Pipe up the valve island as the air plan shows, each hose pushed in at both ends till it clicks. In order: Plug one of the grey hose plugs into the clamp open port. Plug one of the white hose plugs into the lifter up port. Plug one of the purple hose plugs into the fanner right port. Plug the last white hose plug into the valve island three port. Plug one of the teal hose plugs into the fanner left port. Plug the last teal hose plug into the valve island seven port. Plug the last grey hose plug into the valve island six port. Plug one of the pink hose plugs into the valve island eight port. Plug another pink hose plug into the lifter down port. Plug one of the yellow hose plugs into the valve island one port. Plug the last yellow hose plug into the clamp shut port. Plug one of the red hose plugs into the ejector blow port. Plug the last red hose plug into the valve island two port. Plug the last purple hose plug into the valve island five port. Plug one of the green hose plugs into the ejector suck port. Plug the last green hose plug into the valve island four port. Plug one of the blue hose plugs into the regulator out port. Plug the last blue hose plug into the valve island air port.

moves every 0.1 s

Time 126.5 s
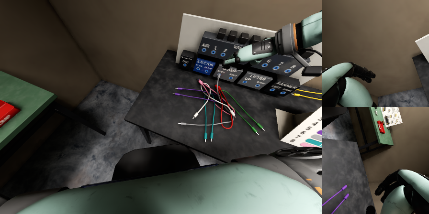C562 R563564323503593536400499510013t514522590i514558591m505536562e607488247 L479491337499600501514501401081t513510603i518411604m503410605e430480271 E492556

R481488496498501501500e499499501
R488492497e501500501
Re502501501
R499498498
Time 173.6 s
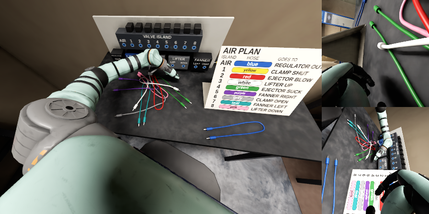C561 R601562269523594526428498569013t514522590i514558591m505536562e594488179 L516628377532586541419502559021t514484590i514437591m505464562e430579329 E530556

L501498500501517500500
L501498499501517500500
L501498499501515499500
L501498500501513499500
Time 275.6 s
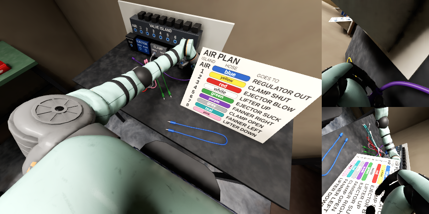C561 R601563270522594526428498569013t514522590i514558591m505536562e594488180 L553624378511595529410497544003t515473590i515452592m506462552e477579328 E530556

Lt502491496i501507496
Lt502492496
Lt502492497
hold
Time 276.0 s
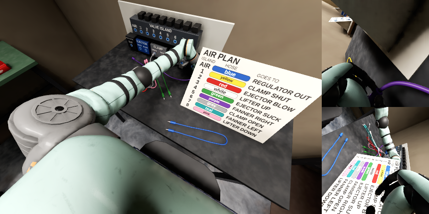C561 R601563270522594526428498569013t514522590i514558591m505536562e594488180 L553624378511595529410497544003t515473590i515452592m506462552e477579328 E530556

hold
hold
hold
L499498500
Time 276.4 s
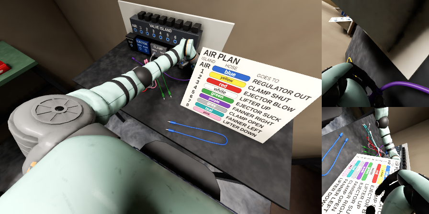C561 R601563270522594526428498569013t514522590i514558591m505536562e594488180 L553624378511595529410497544003t515473590i515452592m506462552e477579328 E530556

L500498500
L501498500
L500498501t502490496i502508496
L500498501t502489494i502510494
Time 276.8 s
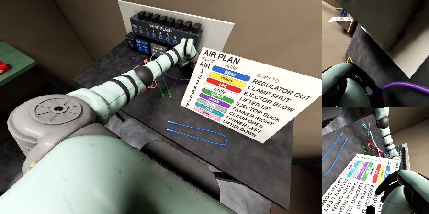C561 R601563270522594526428498569013t514522590i514558591m505536562e594488180 L554624379511595529410497544003t515473590i516452592m506462552e478578328 E530556

L500498500t502487493i502511493
L500498500t502486493i502513492
L500498501t502488494i501511493
L500498501t503492497i500508496
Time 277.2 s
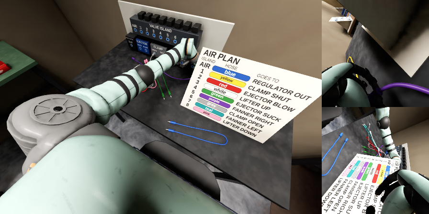C561 R601563270522594526428498569013t514522590i514558591m505536562e594488180 L554624380511595529410497544002t515472590i519452591m506462552e479577328 E530556

L500498501t503493498i499507496
L500498501t503492497i498508495
L500498502t503490496i500510494
L499499499t502487494i501511493
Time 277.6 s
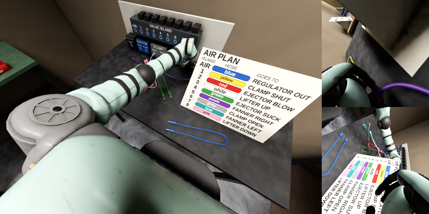C561 R601563270522594526428498569013t514522590i514558591m505536562e595488180 L555624380511595529410497544003t516473590i516452591m506462552e481576329 E530556

Li502511493
hold
L498498499i499512492
hold
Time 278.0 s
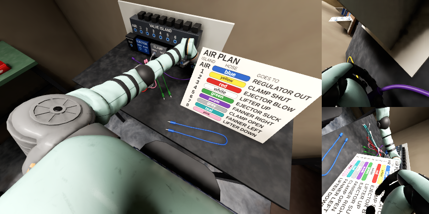C561 R601563270522594526428498569013t514522590i514558591m505536562e594488180 L555624380511595529410497544002t515472590i515452591m506462552e480577328 E530556

Lt503488494i501511493
Lt503489495i502510494
Lt502492497i501507496
Lt502493497
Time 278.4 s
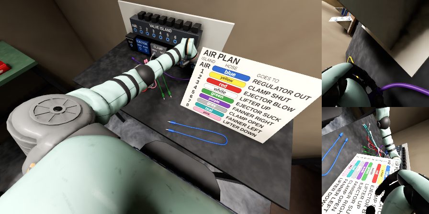C561 R601563270522594526428498569013t514522590i514558591m505536562e594488180 L555624380511595529410497544003t516472590i515452591m506462552e480577328 E530556

Lt502492497
Lt502490496i502509495
Lt502489495i502511494
Lt502487494i503512493
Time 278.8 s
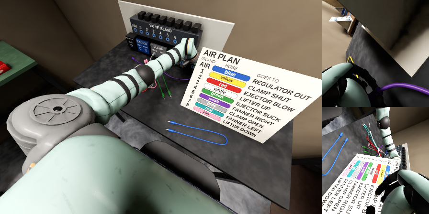C561 R601563270522594526428498569013t514522590i514558591m505536562e594488180 L555624380511595529410497544003t516472590i518452592m506462552e480577328 E530556

Lt502489494i501511493
Lt502493497i500508496
Lt502492496
Lt502491496i502508495
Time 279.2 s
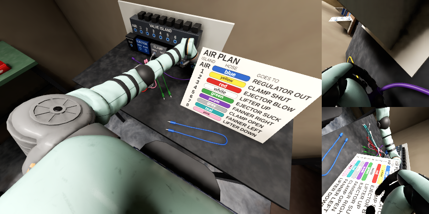C561 R601563270522594526428498569013t514522590i514558591m505536562e594488180 L555624380511595529410497544003t516473590i517452592m506462552e480577328 E530556

L498498499501500500500t501493497i500507496
L497498498502500499500i500507496
L496498497503500498500
L496498496504500497500
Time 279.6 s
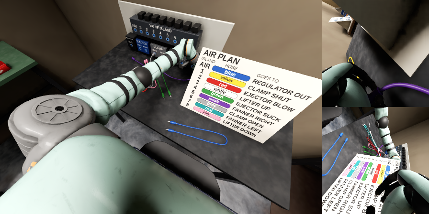C561 R601563270522594526428498569013t514522590i514558591m505536562e594488180 L554624379513594533410497544003t516473590i515452591m506462552e477579328 E530556

L496499496504500497500
L497499497503500498500
L498498498
hold
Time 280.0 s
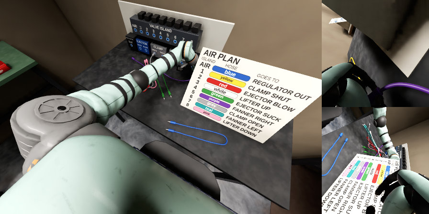C561 R601563270522594526428498569013t514522590i514558591m505536562e595488180 L553624379515592536410497544003t516473590i515452591m506462552e473583328 E530556

hold
hold
hold
hold
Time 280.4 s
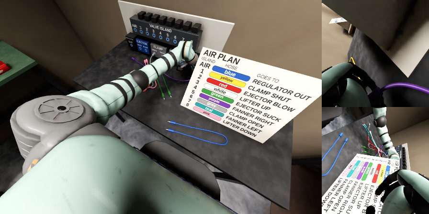C561 R601563270522594526428498569013t514522590i514558591m505536562e594488180 L553624379515592536410497544003t516473590i515452591m506462552e473583328 E530556

hold
hold
hold
hold
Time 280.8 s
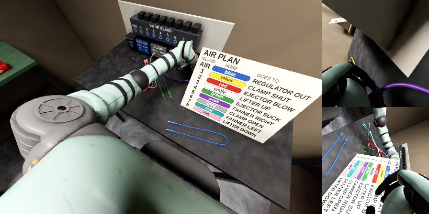C561 R601563270522594526428498569013t514522590i514558591m505536562e594488180 L553624379515592536410497544003t516473590i515452591m506462552e473583328 E530556

hold
hold
hold
hold
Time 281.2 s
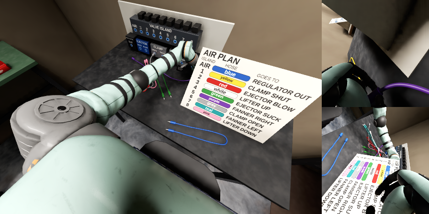C561 R601563270522594526428498569013t514522590i514558591m505536562e594488180 L553624379515592536410497544003t516473590i515452591m506462552e473583328 E530556

hold
hold
hold
hold
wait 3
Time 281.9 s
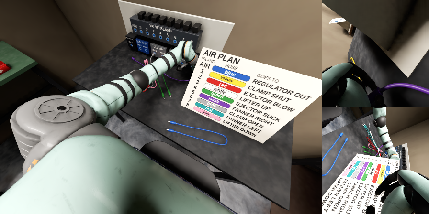C561 R601563270522594526428498569013t514522590i514558591m505536562e594488180 L553624379515592536410497544003t516473590i515452591m506462552e473583328 E530556

hold
hold
hold
hold
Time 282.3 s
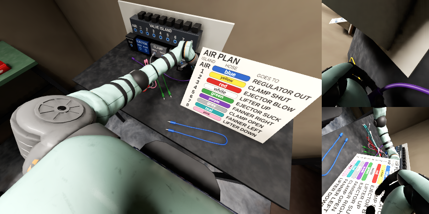C561 R601563270522594526428498569013t514522590i514558591m505536562e594488180 L553624379515592536410497544003t516473590i515452591m506462552e473583328 E530556

hold
hold
hold
hold
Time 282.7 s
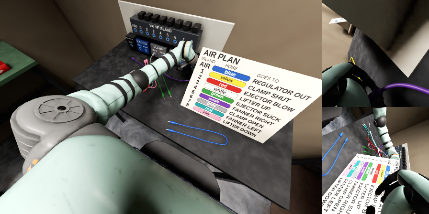C561 R601563270522594526428498569013t514522590i514558591m505536562e594488180 L553624379515592536410497544003t516473590i515452591m506462552e473583328 E530556

Lt500492497
hold
hold
hold
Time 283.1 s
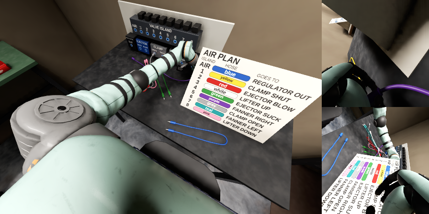C561 R601563270522594526428498569013t514522590i514558591m505536562e594488180 L553624379515592536410497544003t514473590i515452591m506462552e473583328 E530556

hold
L499502499501500499500
L498506499501500498500
L497510499500500497500
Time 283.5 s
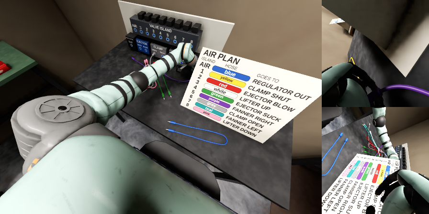C561 R601563270522594526428498569013t514522590i514558591m505536562e594488180 L553626379517591537410499544003t514473590i515452591m506462552e472584327 E530556

L497513499500500497500
L497513499500500496500
L496512500500500496500
L497509500t503491496i502508495
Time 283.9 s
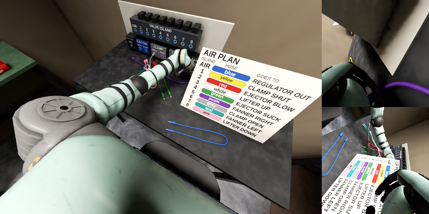C561 R601563270522594526428498569013t514522590i514558591m505536562e594488180 L552632379521590537410503544003t514473590i515452591m506462552e472588325 E530556

L498505499501500498500t502493497i501507496
hold
L499500499
hold
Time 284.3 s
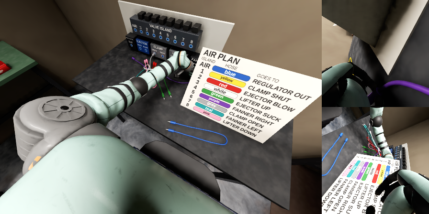C561 R601563270522594526428498569013t514522590i514558591m505536562e595488180 L552634379523590537410504544003t515473590i515452591m506462552e471589324 E530556

hold
Lt502492497
hold
hold
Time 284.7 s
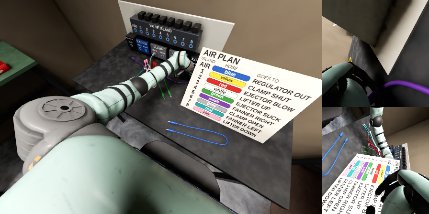C561 R601563270522594526428498569013t514522590i514558591m505536562e594488180 L552634379523590537410504544003t515473590i515452591m506462552e471589324 E530556

L499499499
L499500499
L499500499
L499500499
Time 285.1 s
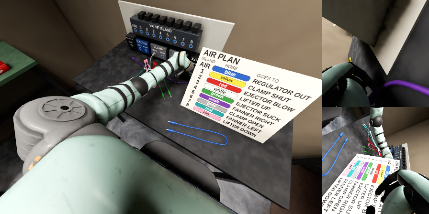C561 R601563270522594526428498569013t514522590i514558591m505536562e594488180 L552634379523590537410504544003t515473590i515452591m506462552e471589324 E530556

hold
L499500499
hold
L499498499
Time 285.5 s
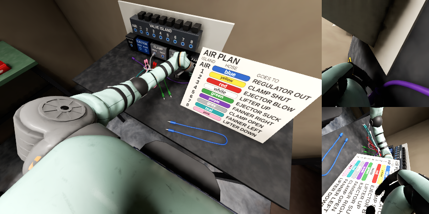C561 R601563270522594526428498569013t514522590i514558591m505536562e595488180 L552634379523590537410504544003t515473590i515452591m506462552e472589324 E530556

Lt502491496i502508495
hold
hold
hold
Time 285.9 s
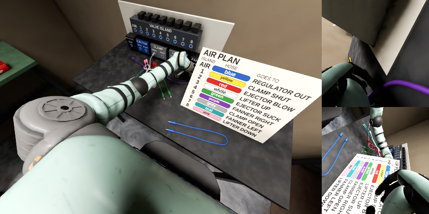C561 R601563270522594526428498569013t514522590i514558591m505536562e594488180 L552634378523590537410504544003t515473590i516452591m506462552e471589324 E530556

hold
Lm499503503
Lm499502504
Lm499502505
Lm500502504
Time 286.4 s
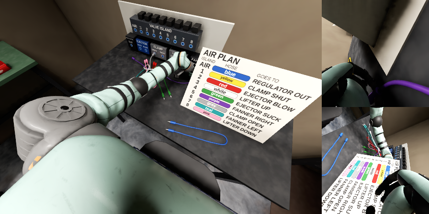C561 R601563270522594526428498569013t514522590i514558591m505536562e594488180 L552634378523590537410504544002t515473590i517452591m505464556e471589324 E530556

Lm500502504
Lm500503503
Lm500502503
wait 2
Lm500501505
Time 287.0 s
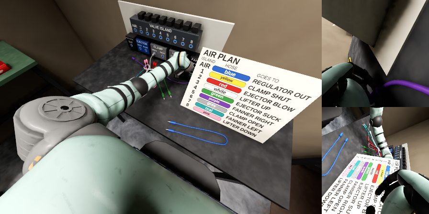C561 R601563270522594526428498569013t514522590i514558591m505536562e594488180 L552634378523590537410504544000t515473590i517452591m505468561e471589324 E530556

hold
Lm500501505
Lm500501504
Lm500501504
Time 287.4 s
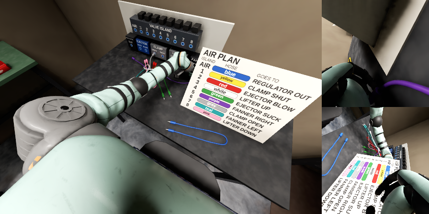C561 R601563270522594526428498569013t514522590i514558591m505536562e594488180 L552634378523590537410504544000t515473590i517452591m505470568e471589324 E530556

Lm500501504
hold
hold
Lm500500505
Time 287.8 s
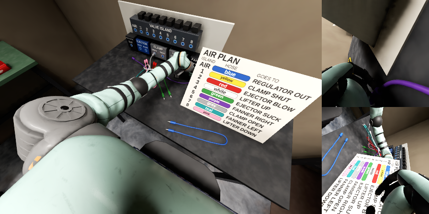C561 R601563270522594526428498569013t514522590i514558591m505536562e594488180 L552634378523590537410504544000t515473590i517452591m505471570e471589324 E530556

Lm500500506
Lm500499506
Lm500498507
Lm500497508
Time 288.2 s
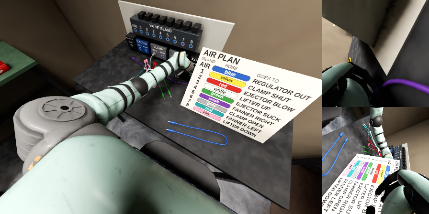C561 R601563270522594526428498569013t514522590i514558591m505536562e595488180 L552634378523590537410504544000t515473590i517451592m505473573e471589324 E530556

Lm500496508
hold
L499497499
L499495499
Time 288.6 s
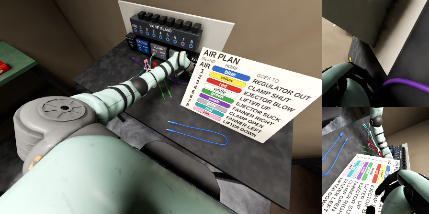C561 R601563270522594526428498569013t514522590i514558591m505536562e595488180 L552634378523590537410504544000t515472590i517451592m505471577e471589324 E530556

L498493499
L498492499
L499494498m500504496
L499495498m500506492
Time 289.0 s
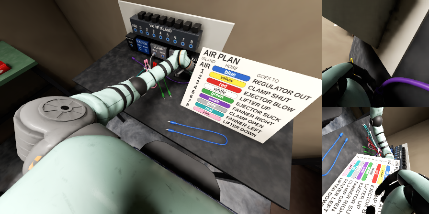C561 R601563270522594526428498569013t514522590i514558591m505536562e595488180 L552632378523590537410504544000t516472590i517451592m505471578e470589325 E530556

L499496499m499506492
Lm499504494
Lm500499501
Lm501497504
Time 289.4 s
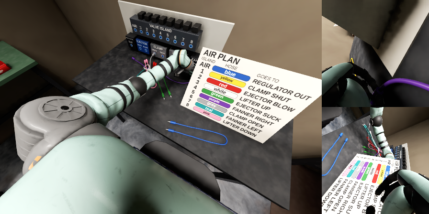C561 R601563270522594526428498569013t514522590i514558591m505536562e594488180 L552631378523590537410504544000t515472590i517451592m504475572e470589325 E530556

L499498499
L500496499
L500493499499500501500
L501490498
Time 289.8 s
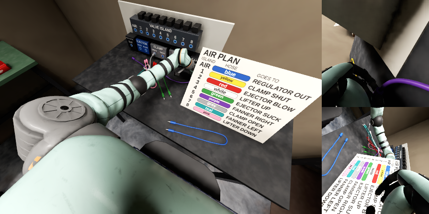C561 R601563270522594526428498569013t514522590i514558591m505536562e594488180 L552630378522590537410504544000t515472590i517451592m505473575e470588325 E530556

L502489498500500502500
L502488499500501502500m500499502
L501487500m499498503
L500489500499500501500m499497504
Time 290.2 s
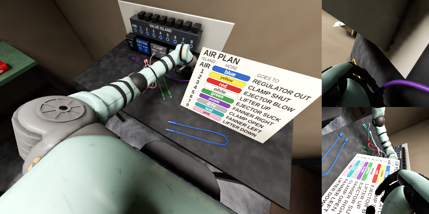C561 R601563270522594526428498569013t514522590i514558591m505536562e594488180 L553625378520591536411502545000t515472590i517451592m505472576e471585327 E530556

L500490500m499496505
L501492501m500496505
L501494502
hold
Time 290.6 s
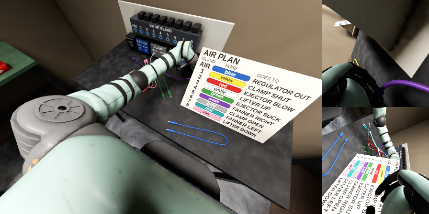C561 R601563270522594526428498569013t514522590i514558591m505536562e594488180 L554623379520591536411502545000t515472590i517451592m504469579e472583328 E530556

hold
hold
Lm501504496
Lm501506493
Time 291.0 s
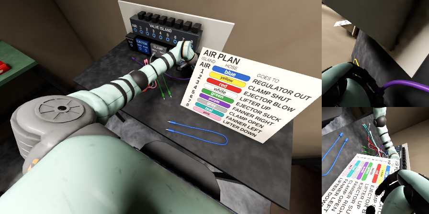C561 R601563270522594526428498569013t514522590i514558591m505536562e594488180 L554623379520591536411502545000t516473590i517451592m505471578e472583328 E530556

Lm501506492
L498497500m501504494
Lm500499501
L499497500m499497504
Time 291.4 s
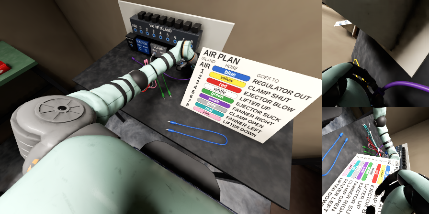C561 R601563270522594526428498569013t514522590i514558591m505536562e594488180 L553622379520591536411502545000t515473590i517451592m505475573e472583328 E530556

hold
L499498500
L499498500
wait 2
L499499499
L499501499
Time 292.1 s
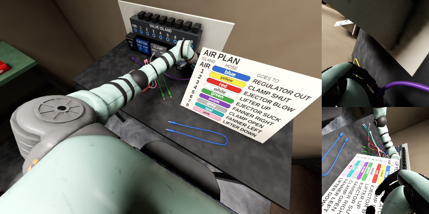C561 R601563270522594526428498569013t514522590i514558591m505536562e594488180 L553622379520591536411502545000t515473590i517451592m504472576e472583328 E530556

L499501499
L499501499
hold
L499499500
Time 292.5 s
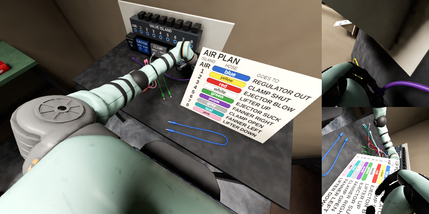C561 R601563270522594526428498569013t514522590i514558591m505536562e594488180 L553623379520591536411502545000t515473590i517451592m504472576e472583328 E530556

L500498501
hold
L500498500
L500498501
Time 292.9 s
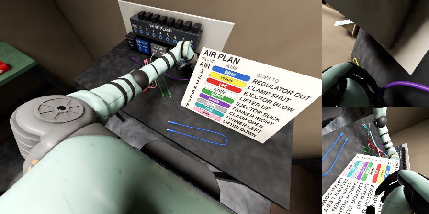C561 R601563270522594526428498569013t514522590i514558591m505536562e594488180 L554623380520591536411502545000t515473590i517451592m504472576e473582328 E530556

hold
L499498500
L499498500
hold
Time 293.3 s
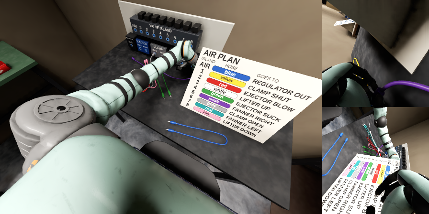C561 R601563270522594526428498569013t514522590i514558591m505536562e594488180 L554623380520591536411502545000t515473590i517451592m504472576e474582328 E530556

L499498500
hold
hold
hold
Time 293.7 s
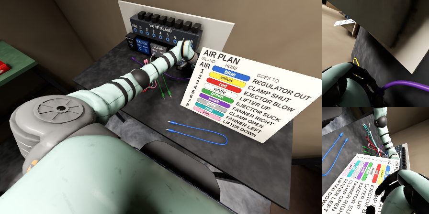C561 R601563270522594526428498569013t514522590i514558591m505536562e594488180 L554623380520591536411502545000t515473590i517451592m504472576e474582328 E530556

L500497500
L500497501
L500497501
L501496500
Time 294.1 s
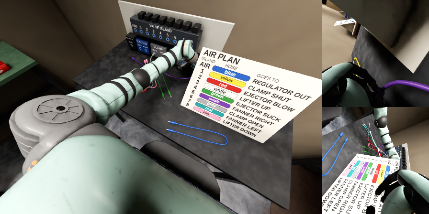C561 R601563270522594526428498569013t514522590i514558591m505536562e595488180 L555623381520591536411502545000t515473590i517451592m504472576e475581328 E530556

L501496501
L501497501
L501497501
L501497502
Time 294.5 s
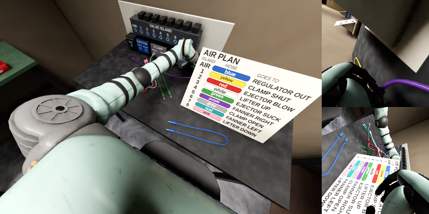C561 R601563270523594526428498569013t514522590i514558591m505536562e595488180 L555622381520591536411502545000t516473590i517451591m504472576e476580328 E530556

hold
L500498502
L500498502
L501498502
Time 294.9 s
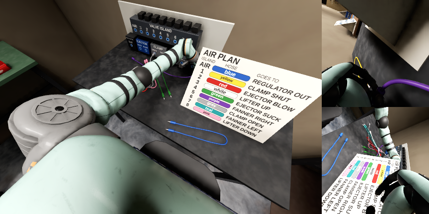C561 R601563270522594526428498569013t514522590i514558591m505536562e595488180 L556622382520591536411502545000t516473590i517451591m504472576e477579328 E530556

L501498502
L500498502
L500499503
L501499503
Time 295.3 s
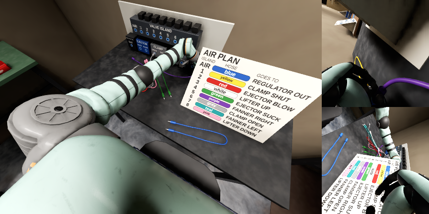C561 R601563270522594526428498569013t514522590i514558591m505536562e595488180 L556622383520591536411502545000t517473590i517452591m504472576e479578329 E530556

L501499503
hold
L499500502
hold
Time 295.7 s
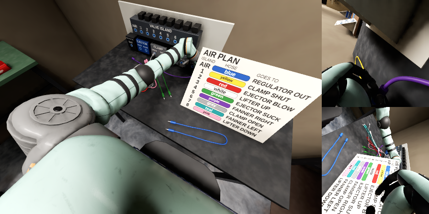C561 R601563270522594526428498569013t514522590i514558591m505536562e595488180 L557621384520591536411502545000t517473590i517452590m504472576e480577329 E530556

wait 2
Lm500500501
Lt500496498i500504498
Lt500501500i500501500m500500499
Li500499500m500500499
Lt500502500i500498500
Lt500503500i500497500
